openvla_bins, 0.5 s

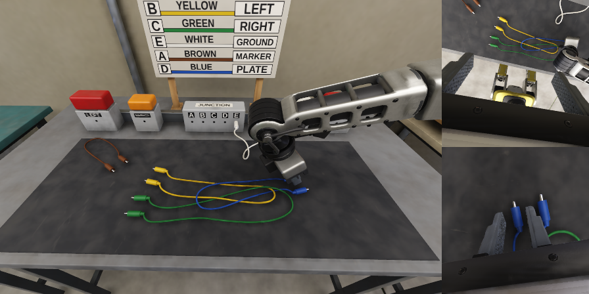R 180 69 454, 49 55 68, 25 65 -71, 30. L -106 -243 195, 0 73 68, 100 0 0, 110. Base. Head 0 43. Camera 385, 0 -73 -68

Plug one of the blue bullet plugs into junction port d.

128 131 133 128 127 127 62 128 128 128 128 128 128 255 128 128 128 128 128
